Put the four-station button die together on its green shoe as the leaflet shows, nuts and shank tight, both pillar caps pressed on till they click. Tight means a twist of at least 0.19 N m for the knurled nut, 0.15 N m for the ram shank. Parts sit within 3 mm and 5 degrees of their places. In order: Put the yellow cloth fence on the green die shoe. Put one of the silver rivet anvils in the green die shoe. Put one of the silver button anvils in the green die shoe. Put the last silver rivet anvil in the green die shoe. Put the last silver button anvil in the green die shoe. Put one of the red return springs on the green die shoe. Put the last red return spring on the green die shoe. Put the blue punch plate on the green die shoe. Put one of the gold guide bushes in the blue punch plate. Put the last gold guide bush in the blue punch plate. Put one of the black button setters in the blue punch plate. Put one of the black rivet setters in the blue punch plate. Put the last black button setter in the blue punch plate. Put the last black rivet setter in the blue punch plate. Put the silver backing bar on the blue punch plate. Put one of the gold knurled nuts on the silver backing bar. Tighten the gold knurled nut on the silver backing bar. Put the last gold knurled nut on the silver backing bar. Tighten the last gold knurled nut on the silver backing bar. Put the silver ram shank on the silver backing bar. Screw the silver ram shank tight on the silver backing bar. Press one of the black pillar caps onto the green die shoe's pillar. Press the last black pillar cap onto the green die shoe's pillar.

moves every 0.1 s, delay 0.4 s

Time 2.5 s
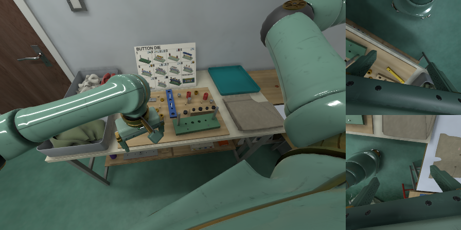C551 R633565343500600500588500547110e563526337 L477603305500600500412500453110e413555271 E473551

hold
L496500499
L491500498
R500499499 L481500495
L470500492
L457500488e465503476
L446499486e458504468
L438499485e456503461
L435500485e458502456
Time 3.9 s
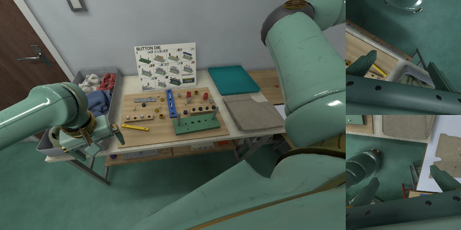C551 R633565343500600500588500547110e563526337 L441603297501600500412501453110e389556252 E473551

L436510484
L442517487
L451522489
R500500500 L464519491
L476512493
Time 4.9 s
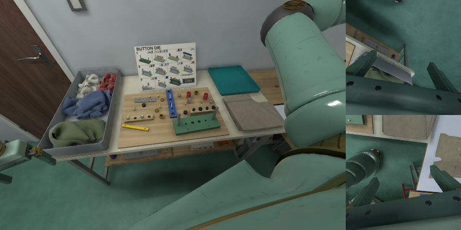C551 R633565343500600500588500547110e563527337 L387612283500600500412500453110e373559212 E473551

R500501500
R500503500e500504501 Le499503500
R500506500e500507501 L500499500e498505500
R500509500e500509501 Le498506500
R500511500e500511502 L500498500e497505501
R500513499e500514502 Le497506501
R500515499e500516503 Le496508501
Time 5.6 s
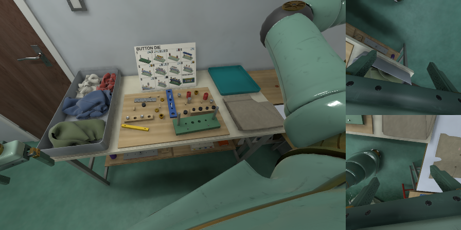C551 R633565343500600500588500547110e563526337 L387612282500600500412500453110e372558211 E473551

R500516500e500517503 Le496509502
R500518500e500519503 Le496510502
R500519500e500519504 L500498500e496509502
R501521499e500520504 Le495509503
R501522499e500521504 Le495510503
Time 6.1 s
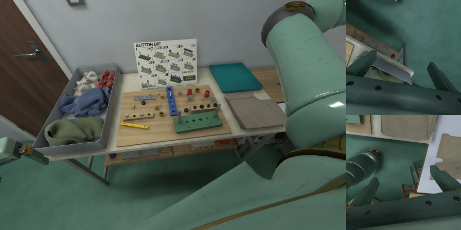C551 R634565342500600500588500547110e564526337 L388604281500600500412500453110e372555210 E473551

R500522500e499522505 Le495510503
R499522500e499523505 Le495511503
R500522500e499523505 Le495512504
R500521500e500522505 Le495511504
R500521499e500521505 L500500499e496511504
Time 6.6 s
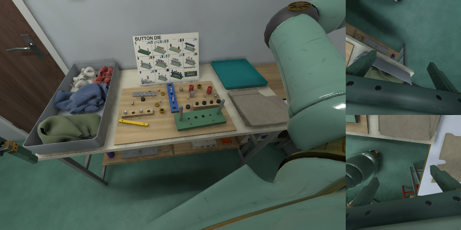C551 R635566339500600500588500547110e565526336 L389593278500600500412500453110e371549208 E473551

R500520499e500520505 Le496510504
R501519499e500519505 Le496510504
R501518499e500518505 Le496509505
R500516499e500516504 L500500500e497508504
R500513499e500514504 Le498507503
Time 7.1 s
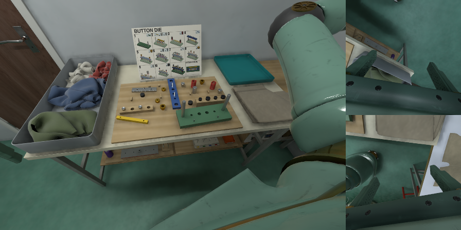C551 R637565335500600500588500547110e567526335 L391581274500600500412500453110e371543206 E473551

R500511499e500512503 L500500500e498505503
R500510499e500510503 Le498505503
R500507500 L500501500
R501504500e500504501 Le499502501
R501502499
